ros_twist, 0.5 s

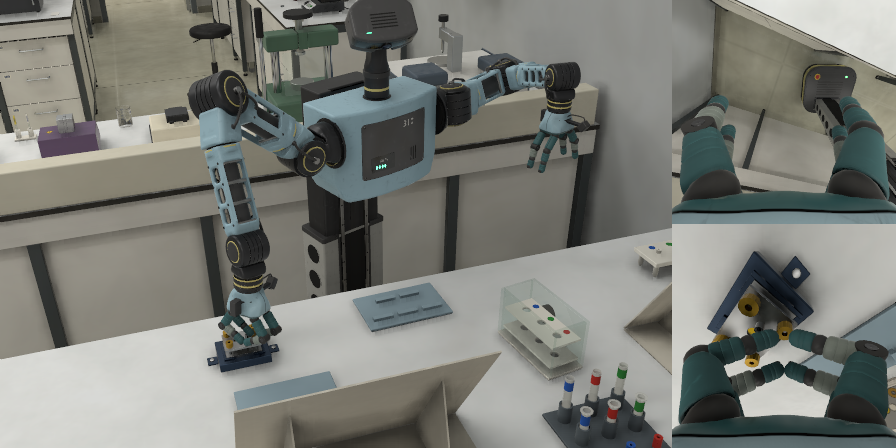R 263 -518 50, 6 -12 -99, 92 40 0, 8, tips 19 -12 109, 19 12 109, -19 8 107, -19 -8 108. L 279 402 211, 0 0 -100, 0 -100 0, 112, tips 19 66 131, 19 -66 131, -19 -66 131, -19 66 131. Base. Camera 1362 -1052 988, -72 50 -48, 59 81 -4

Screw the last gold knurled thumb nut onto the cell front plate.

right_twist: {linear: {x: 0.000, y: 0.001, z: 0.003}, angular: {x: 0.00, y: 0.00, z: 0.03}}
right_gripper: {position: 0.014}
right_thumb: {thumb_x: 0.000, thumb_y: -0.002, thumb_z: 0.000}
right_index: {index_x: 0.000, index_y: 0.000, index_z: 0.000}
right_middle: {middle_x: 0.000, middle_y: 0.008, middle_z: 0.002}
right_ring: {ring_x: 0.000, ring_y: -0.009, ring_z: 0.002}
left_twist: {linear: {x: -0.001, y: 0.001, z: 0.000}, angular: {x: 0.00, y: 0.00, z: 0.00}}
left_gripper: {position: 0.112}
left_thumb: {thumb_x: 0.000, thumb_y: 0.000, thumb_z: 0.000}
left_index: {index_x: 0.000, index_y: 0.000, index_z: 0.000}
left_middle: {middle_x: 0.000, middle_y: 0.000, middle_z: 0.000}
left_ring: {ring_x: 0.000, ring_y: 0.000, ring_z: 0.000}
cmd_vel: {linear: {x: 0.000, y: 0.000}, angular: {z: 0.000}}
